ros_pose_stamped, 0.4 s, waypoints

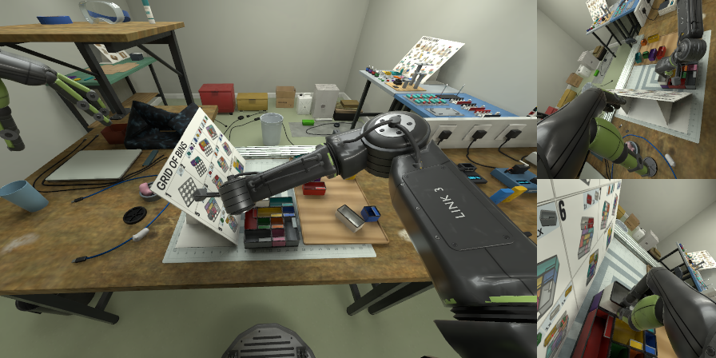R 482 33 81, 15 -12 -98, 98 -11 16, 0, tips 15 39 124, 17 51 125, 7 44 65, -10 42 57, -22 41 52. L 397 337 387, 0 0 -100, -69 72 0, 96, tips 15 12 123, 21 -106 124, 4 -106 125, -13 -107 122, -28 -104 102. Base. Camera 106 0 540, 72 -3 -69, -4 -100 0
right_pose: {position: {x: 0.4824, y: 0.0325, z: 0.0812}, orientation: {x: 0.745, y: 0.660, z: 0.015, w: 0.094}}
right_gripper: {position: 0.0000}
right_thumb: {thumb_x: 0.0154, thumb_y: 0.0386, thumb_z: 0.1242}
right_index: {index_x: 0.0168, index_y: 0.0507, index_z: 0.1254}
right_middle: {middle_x: 0.0066, middle_y: 0.0443, middle_z: 0.0645}
right_ring: {ring_x: -0.0102, ring_y: 0.0422, ring_z: 0.0572}
right_little: {little_x: -0.0217, little_y: 0.0410, little_z: 0.0525}
left_pose: {position: {x: 0.3968, y: 0.3371, z: 0.3872}, orientation: {x: 0.374, y: -0.927, z: 0.000, w: 0.002}}
left_gripper: {position: 0.0960}
left_thumb: {thumb_x: 0.0151, thumb_y: 0.0120, thumb_z: 0.1231}
left_index: {index_x: 0.0211, index_y: -0.1057, index_z: 0.1242}
left_middle: {middle_x: 0.0040, middle_y: -0.1062, middle_z: 0.1253}
left_ring: {ring_x: -0.0125, ring_y: -0.1069, ring_z: 0.1215}
left_little: {little_x: -0.0281, little_y: -0.1044, little_z: 0.1022}
base: {forward: 0.0000, left: 0.0000, turn_left: 0.000}

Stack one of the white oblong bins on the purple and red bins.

right_pose: {position: {x: 0.4822, y: 0.0325, z: 0.0873}, orientation: {x: 0.745, y: 0.660, z: 0.015, w: 0.094}}
right_thumb: {thumb_x: 0.0170, thumb_y: 0.0469, thumb_z: 0.1215}
right_index: {index_x: 0.0183, index_y: 0.0449, index_z: 0.1230}
right_middle: {middle_x: 0.0066, middle_y: 0.0444, middle_z: 0.0653}
right_ring: {ring_x: -0.0105, ring_y: 0.0416, ring_z: 0.0577}
right_little: {little_x: -0.0211, little_y: 0.0402, little_z: 0.0532}
left_pose: {position: {x: 0.3965, y: 0.3372, z: 0.3873}, orientation: {x: 0.374, y: -0.927, z: 0.000, w: 0.001}}
base: {forward: 0.0002, left: -0.0001, turn_left: 0.000}
